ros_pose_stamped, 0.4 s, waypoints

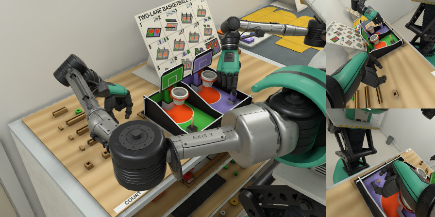R 367 -112 83, -16 -9 -98, -52 86 1, 23, tips 15 20 124, 15 74 125, 6 44 75, -10 41 66, -21 39 60. L 470 314 130, -14 0 -99, -3 100 0, 14, tips 15 -27 124, 15 -68 125, 7 -44 74, -10 -41 66, -21 -39 59. Base. Camera -109 700 707, 57 -54 -62, -69 -72 0
right_pose: {position: {x: 0.3674, y: -0.1119, z: 0.0829}, orientation: {x: 0.268, y: -0.959, z: 0.022, w: 0.088}}
right_gripper: {position: 0.0235}
right_thumb: {thumb_x: 0.0149, thumb_y: 0.0202, thumb_z: 0.1240}
right_index: {index_x: 0.0154, index_y: 0.0735, index_z: 0.1252}
right_middle: {middle_x: 0.0062, middle_y: 0.0439, middle_z: 0.0746}
right_ring: {ring_x: -0.0100, ring_y: 0.0405, ring_z: 0.0663}
right_little: {little_x: -0.0214, little_y: 0.0388, little_z: 0.0596}
left_pose: {position: {x: 0.4696, y: 0.3144, z: 0.1302}, orientation: {x: 0.017, y: -0.998, z: 0.001, w: 0.068}}
left_gripper: {position: 0.0136}
left_thumb: {thumb_x: 0.0148, thumb_y: -0.0270, thumb_z: 0.1239}
left_index: {index_x: 0.0151, index_y: -0.0675, index_z: 0.1254}
left_middle: {middle_x: 0.0065, middle_y: -0.0438, middle_z: 0.0738}
left_ring: {ring_x: -0.0102, ring_y: -0.0407, ring_z: 0.0656}
left_little: {little_x: -0.0215, little_y: -0.0387, little_z: 0.0591}
base: {forward: 0.0000, left: 0.0000, turn_left: 0.000}

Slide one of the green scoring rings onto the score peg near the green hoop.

right_pose: {position: {x: 0.3648, y: -0.1262, z: 0.1145}, orientation: {x: 0.251, y: -0.964, z: 0.020, w: 0.089}}
right_gripper: {position: 0.0238}
right_thumb: {thumb_x: 0.0150, thumb_y: 0.0199, thumb_z: 0.1240}
right_index: {index_x: 0.0153, index_y: 0.0736, index_z: 0.1252}
right_middle: {middle_x: 0.0062, middle_y: 0.0439, middle_z: 0.0748}
right_ring: {ring_x: -0.0100, ring_y: 0.0406, ring_z: 0.0664}
right_little: {little_x: -0.0213, little_y: 0.0387, little_z: 0.0599}
left_gripper: {position: 0.0132}
left_thumb: {thumb_x: 0.0149, thumb_y: -0.0269, thumb_z: 0.1239}
left_index: {index_x: 0.0147, index_y: -0.0671, index_z: 0.1253}
left_middle: {middle_x: 0.0064, middle_y: -0.0432, middle_z: 0.0732}
left_ring: {ring_x: -0.0102, ring_y: -0.0407, ring_z: 0.0657}
left_little: {little_x: -0.0212, little_y: -0.0388, little_z: 0.0591}
base: {forward: 0.0000, left: 0.0001, turn_left: 0.000}
